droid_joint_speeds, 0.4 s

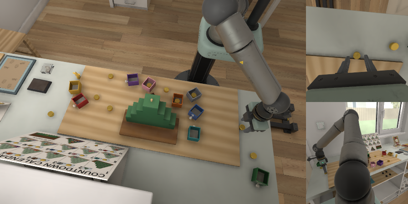R joints 28 56 60 111 -62 54 -36, 500 132 42, -1 0 -100, 98 17 -1, 44. Torso joints 474. Base. Camera 859 -231 819, -45 -7 -89, -18 98 2

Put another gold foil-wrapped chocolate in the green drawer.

[-0.04, 0.05, -0.10, 0.02, -0.11, -0.11, 0.07, 0.60, 0.000, 0.000, 0.000, 0.000]
